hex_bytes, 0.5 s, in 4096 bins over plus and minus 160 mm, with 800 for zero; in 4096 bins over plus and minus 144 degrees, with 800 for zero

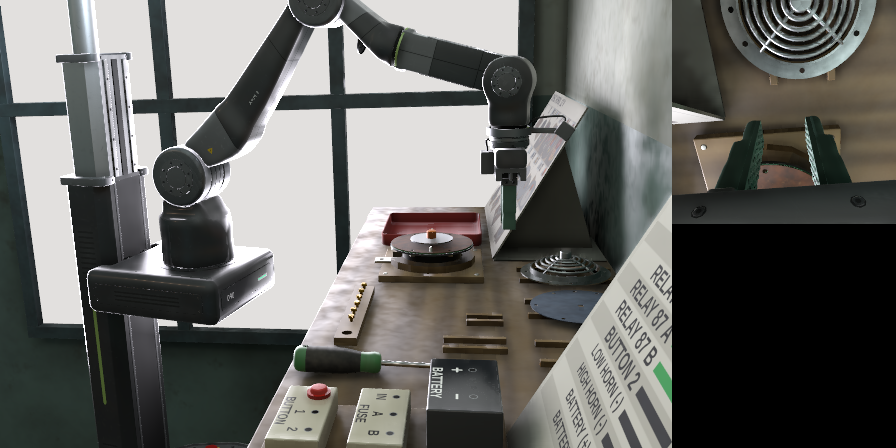R 271 286 1195, 1 100 0, -15 0 -99, 32. Base. Camera 378, -1 23 97, 100 4 0

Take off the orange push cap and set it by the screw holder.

2BC6C67AE800800800B67800800800
